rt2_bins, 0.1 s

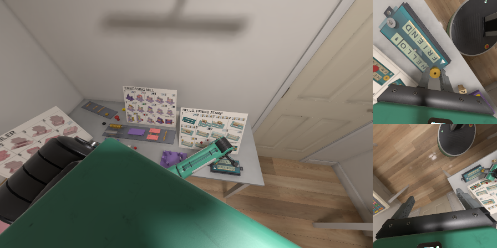R 406 -412 494, 0 0 -100, 0 100 0, 110. L 472 18 60, 0 1 -100, -88 47 0, 25. Base. Head 29 52. Camera 121 34 827, 54 30 -78, 48 -88 0

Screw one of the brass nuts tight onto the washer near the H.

0 128 128 128 128 128 128 0 128 128 127 128 128 115 255 128 128 128 128 128
